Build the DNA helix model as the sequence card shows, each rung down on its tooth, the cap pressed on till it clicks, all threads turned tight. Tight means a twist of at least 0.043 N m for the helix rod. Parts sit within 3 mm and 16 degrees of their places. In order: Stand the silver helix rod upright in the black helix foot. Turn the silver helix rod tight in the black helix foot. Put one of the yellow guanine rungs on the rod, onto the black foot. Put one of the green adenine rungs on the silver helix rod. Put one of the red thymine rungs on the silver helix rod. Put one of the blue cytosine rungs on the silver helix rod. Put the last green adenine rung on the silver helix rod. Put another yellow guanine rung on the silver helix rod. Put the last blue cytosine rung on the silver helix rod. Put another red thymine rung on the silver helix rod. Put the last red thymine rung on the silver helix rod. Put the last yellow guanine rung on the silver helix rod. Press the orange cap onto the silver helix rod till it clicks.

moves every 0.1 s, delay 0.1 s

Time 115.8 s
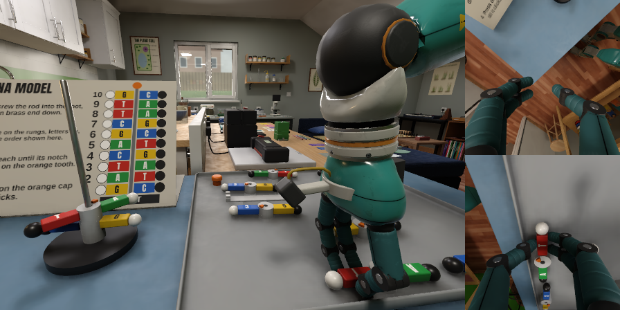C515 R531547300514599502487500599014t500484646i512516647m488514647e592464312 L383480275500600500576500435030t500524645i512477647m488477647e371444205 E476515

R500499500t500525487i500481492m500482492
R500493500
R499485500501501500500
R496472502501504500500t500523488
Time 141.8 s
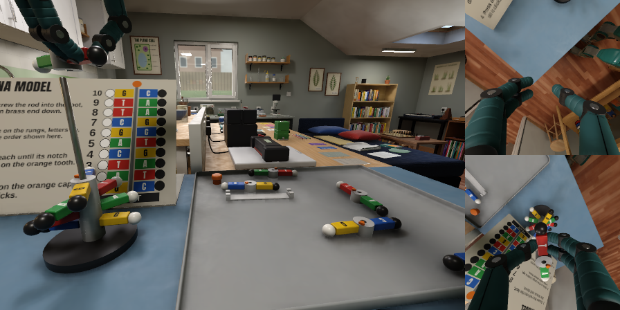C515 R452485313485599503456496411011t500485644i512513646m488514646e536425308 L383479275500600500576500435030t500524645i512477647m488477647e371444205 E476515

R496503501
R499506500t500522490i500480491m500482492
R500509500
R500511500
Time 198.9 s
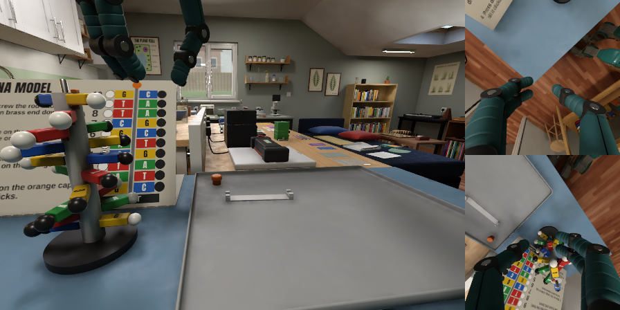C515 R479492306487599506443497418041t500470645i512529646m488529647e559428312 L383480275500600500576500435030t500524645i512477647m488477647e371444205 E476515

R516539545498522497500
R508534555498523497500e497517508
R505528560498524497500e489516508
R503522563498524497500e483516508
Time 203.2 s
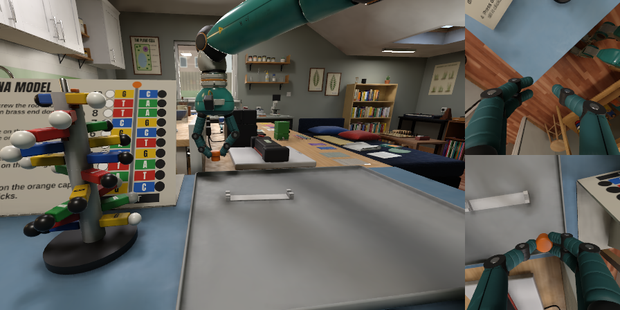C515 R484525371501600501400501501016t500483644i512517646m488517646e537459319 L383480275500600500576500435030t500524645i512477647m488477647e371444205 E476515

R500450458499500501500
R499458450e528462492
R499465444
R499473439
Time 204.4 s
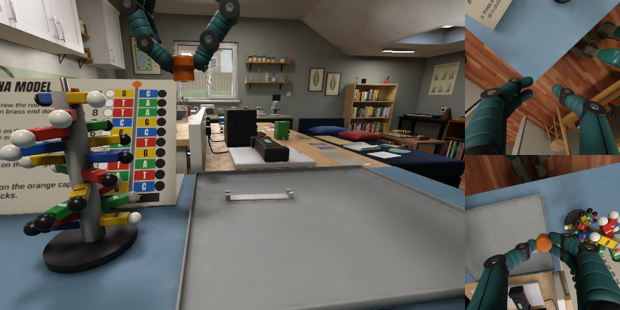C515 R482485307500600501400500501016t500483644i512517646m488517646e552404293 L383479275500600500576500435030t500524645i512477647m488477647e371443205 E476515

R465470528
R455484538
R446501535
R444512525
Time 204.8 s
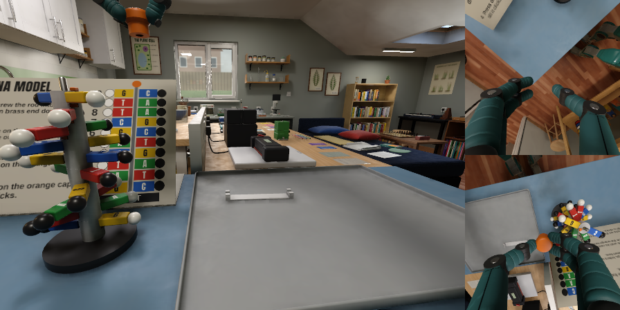C515 R466474318500600500400500501016t500483644i512516646m488517646e539405292 L383479275500600500576500435030t500524645i512477647m488477647e371443205 E476515

R449518517
R458518511
R471514506
R483508503
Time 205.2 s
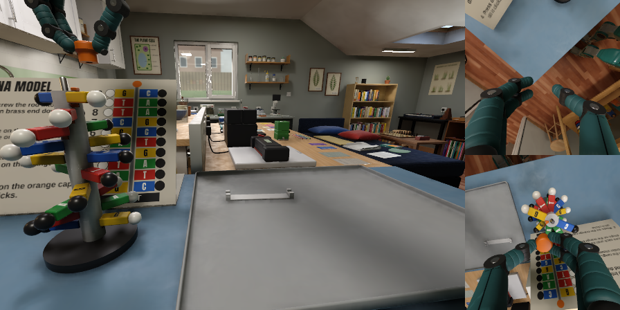C515 R446481324500600499400500501016t500483644i512516646m488517646e516419294 L383479275500600500576500435030t500524645i512477647m488477647e371443205 E476515

R493504502
hold
hold
hold
R499501494
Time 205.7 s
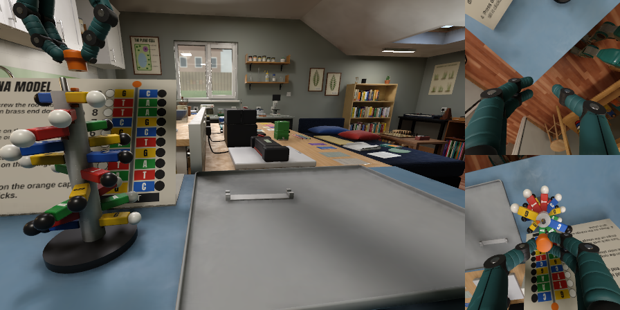C515 R443483324500600500400500501016t500483644i512516646m488517646e511423294 L383479275500600500576500435030t500524645i512477647m488477647e371443205 E476515

R499502488
R499503485
R499503486
R499502490
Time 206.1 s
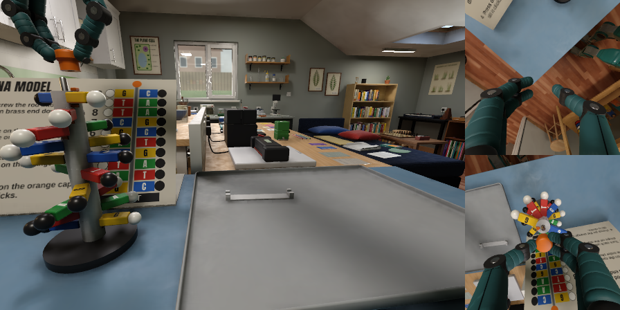C515 R442484320500600500400500501016t500483644i512516646m488517646e512420293 L383479275500600500576500435030t500524645i512477647m488477647e371443205 E476515

R499501495
R499503498
R500506499
R500507500
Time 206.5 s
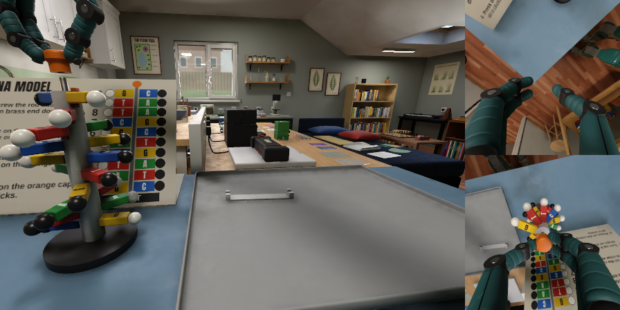C515 R442485318500600500400500501016t500483644i512516646m488517646e513419292 L383479275500600500576500435030t500524645i512477647m488477647e371443205 E476515

R500506500
R500504500
hold
hold
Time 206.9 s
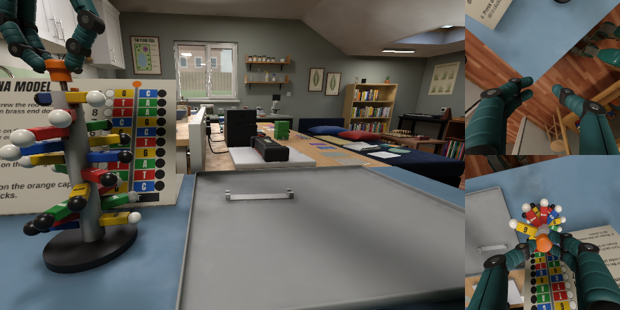C515 R442487317500600500400500501016t500483644i512516646m488517646e513420293 L383479275500600500576500435030t500524645i512477647m488477647e371443205 E476515

hold
R500503500
R500506500t500522490i500481492m500480491
R500507500
R500507500
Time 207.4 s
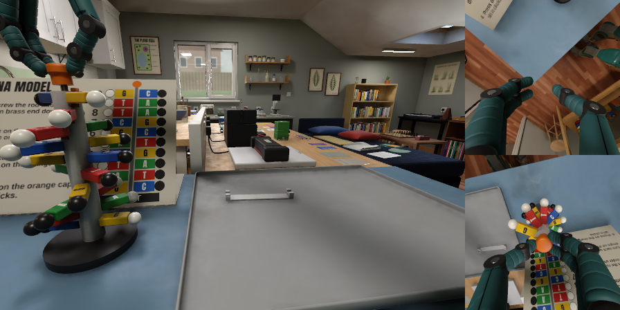C515 R442488318500600500400500501016t500483644i512516646m488517646e513420293 L383479275500600500576500435030t500524645i512477647m488477647e371443205 E476515

hold
R500507501
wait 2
Rt500512496i500490497m500490497
R500505500t500499500i500499500m500499500
Rt500499500i500501500m500501500
R500504500t500498500i500503500m500503500
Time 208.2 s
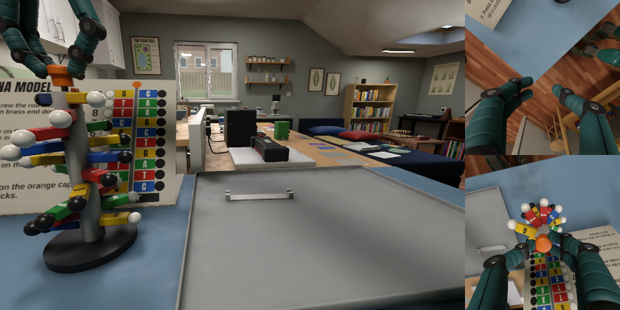C515 R442488318499600500400499501017t500482645i512516646m488517646e513420293 L383480275500600500576500435030t500524645i512477647m488477647e371443206 E476515

R500503500t500497500i500504500m500504500
R500500500t500493500i500509500m500508500
R500495500t500485500i500517500m500515500
R501487499t500488500i500513500m500512500
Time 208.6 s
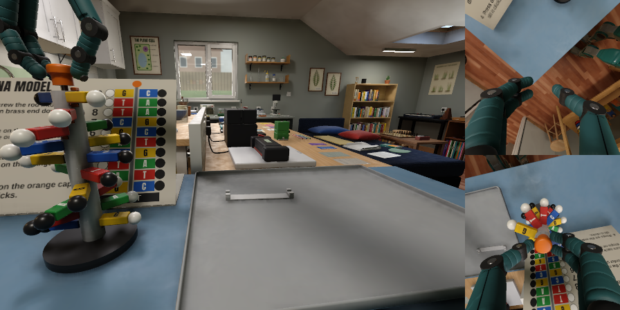C515 R442489318500600500400500501026t500477645i512521646m488521646e512421293 L383479275500600500576500435030t500524645i512477647m488477647e371443205 E476515

R506476497i500508500
R513467495t500498500i500502500
R527465489
R539469483
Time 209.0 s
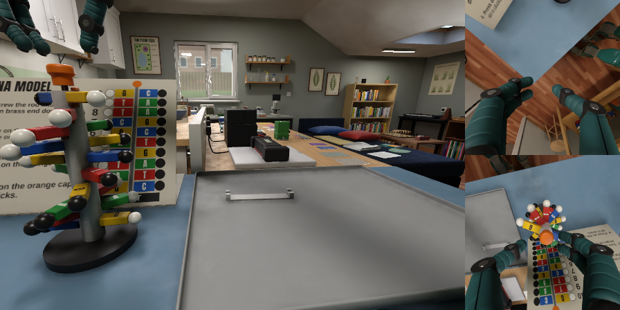C515 R445479317500600500400500501050t500466645i512533646m488533646e516416292 L383479275500600500576500435030t500524645i512477647m488477647e371443205 E476515

R542479482
R538490484e538478493
R527497488
R516499492
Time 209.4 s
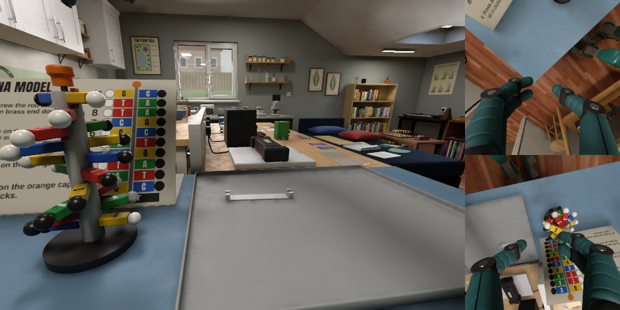C515 R461470310499600500400499501050t500466645i512533646m488533646e533404289 L383479275500600500576500435030t500524645i512477647m488477647e371443205 E476515

R507501497
hold
hold
hold
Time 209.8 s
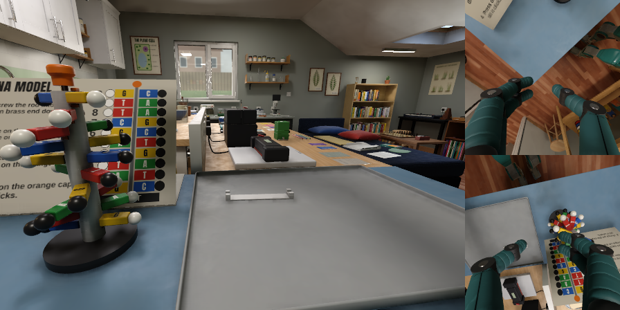C515 R466470308500600500400500501050t500466645i512533646m488533646e538402288 L383479275500600500576500435030t500524645i512477647m488477647e371443205 E476515

hold
hold
R500500500
hold
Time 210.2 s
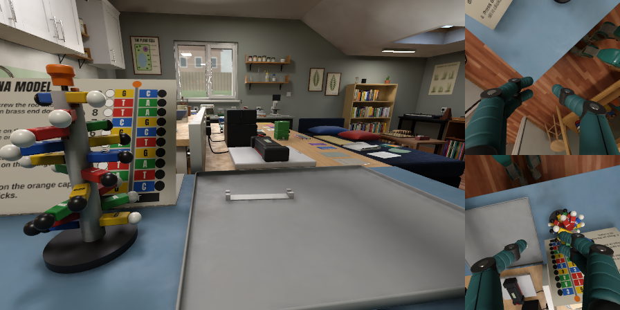C515 R466470308500600500400500501050t500466645i512533646m488533646e538402288 L383479275500600500576500435030t500524645i512477647m488477647e371443205 E476515

hold
hold
hold
hold
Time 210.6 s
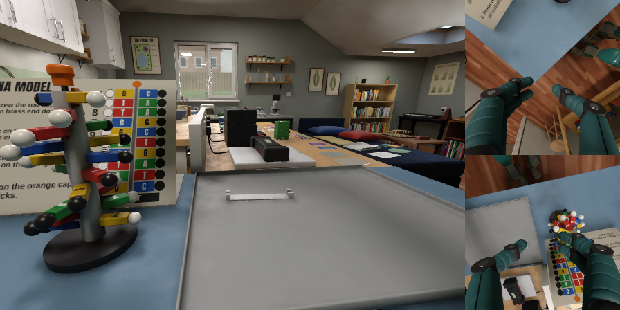C515 R466470308500600500400500501050t500466645i512533646m488533646e538402288 L383479275500600500576500435030t500524645i512477647m488477647e371443205 E476515

done
